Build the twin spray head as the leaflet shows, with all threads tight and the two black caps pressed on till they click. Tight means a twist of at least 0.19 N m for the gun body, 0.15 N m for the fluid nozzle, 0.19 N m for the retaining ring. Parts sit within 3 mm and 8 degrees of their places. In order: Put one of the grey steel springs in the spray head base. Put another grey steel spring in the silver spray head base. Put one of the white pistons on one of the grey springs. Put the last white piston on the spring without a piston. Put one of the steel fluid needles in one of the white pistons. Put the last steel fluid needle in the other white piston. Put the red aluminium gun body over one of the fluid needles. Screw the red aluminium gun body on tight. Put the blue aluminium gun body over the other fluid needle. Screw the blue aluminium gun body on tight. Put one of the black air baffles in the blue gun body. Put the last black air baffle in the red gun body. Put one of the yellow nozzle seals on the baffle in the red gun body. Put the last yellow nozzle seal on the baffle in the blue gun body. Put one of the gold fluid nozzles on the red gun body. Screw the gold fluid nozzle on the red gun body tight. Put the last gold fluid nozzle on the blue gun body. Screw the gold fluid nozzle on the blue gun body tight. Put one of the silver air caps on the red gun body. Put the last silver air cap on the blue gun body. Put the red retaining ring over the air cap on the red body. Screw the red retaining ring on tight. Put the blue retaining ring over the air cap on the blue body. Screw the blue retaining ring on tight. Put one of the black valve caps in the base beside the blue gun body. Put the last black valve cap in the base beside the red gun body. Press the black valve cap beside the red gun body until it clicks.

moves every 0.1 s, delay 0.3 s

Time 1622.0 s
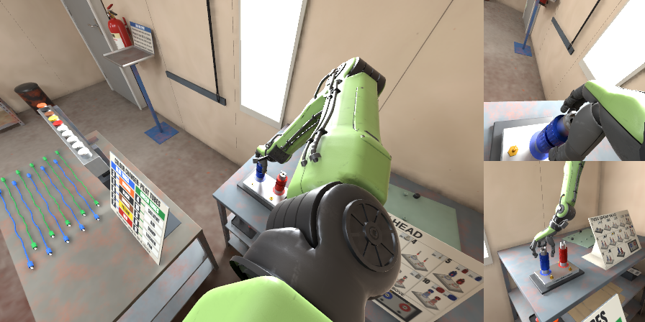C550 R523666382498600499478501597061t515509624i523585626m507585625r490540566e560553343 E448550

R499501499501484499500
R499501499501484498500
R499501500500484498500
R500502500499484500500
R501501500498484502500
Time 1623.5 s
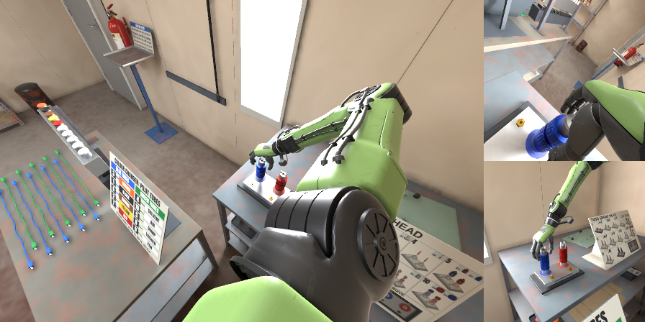C550 R523666382502600506411499546061t515509624i523585626m507585625r490540566e574561335 E448550

hold
hold
hold
Rt500505500i500496500m499495500
hold
Rt500505500i500496500m500495500
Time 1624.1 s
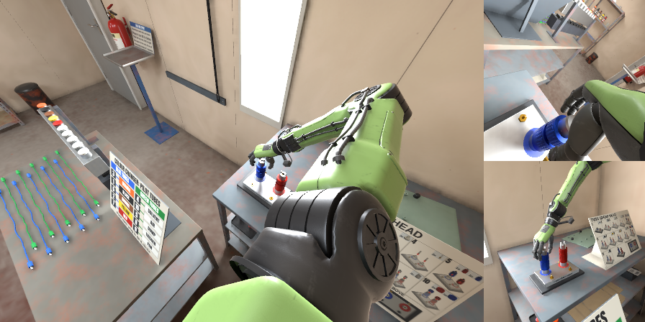C550 R523666382503599512406499533061t515509624i523585626m507585625r490540566e574562335 E448550

Rt500504500i500495500m500495500
Rt500504500i500495500m500495500
Rt500504500i500495500m500495500
Rt500504500i500495500m500495500
Rt500504500i500494500m500495500
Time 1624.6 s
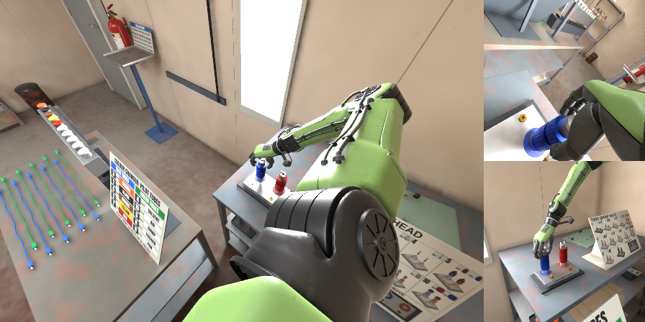C550 R523666382503599511406499533048t515515624i523578626m506578625r490540566e574562335 E448550

Rt500499500i500494500m500500499
Rt500503499i500498499m500498499
Rt501508499i500498499m500496499r500500498
Rt501509499i500497499r500500497
Rt501509499m500495499r500500497
Rt501509499i499495500r500500497
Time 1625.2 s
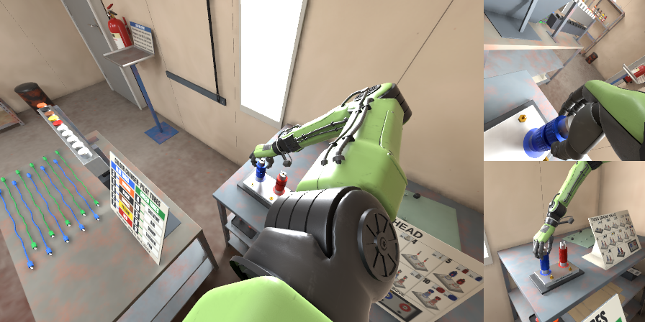C550 R523666382503599511406499533041t515518624i524573626m506574625r490540566e575561335 E448550

R500500500499503500500r500500497
R500500500497509501500i499495499r500500497
R500501501495514502500t500507499i499497499m500496499r500500497
R500501501494516503500r500501497
R500501501494517503500t501507499
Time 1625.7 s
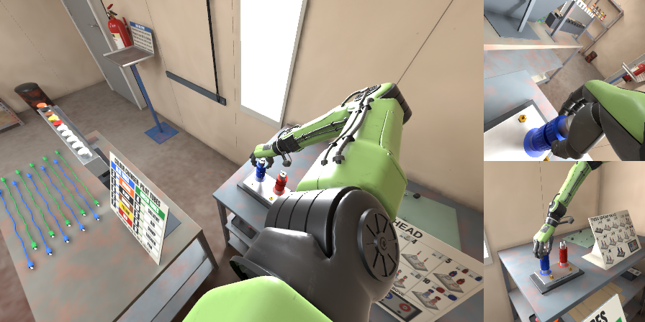C550 R523666382503599511406499534039t515519624i524573626m506574625r490540561e574561335 E448550

R501501501495517502500t502509499i500496499m500495499r500501498
R501502501496516501500t502510499r500501498
R500503501497516501500t502511498i500495499m500494499r500501499
R500503500499516500500r500501499
R500502500501516498500
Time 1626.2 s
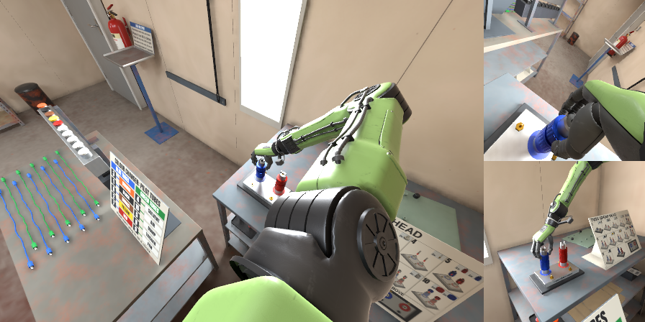C550 R523666382501600501419500558039t514519624i523573625m506574625r490541557e574561335 E448550

R500501499502516498500
R500500499501516499500
R501500499500516501500
R501499500499516502500
R501499500499516501500
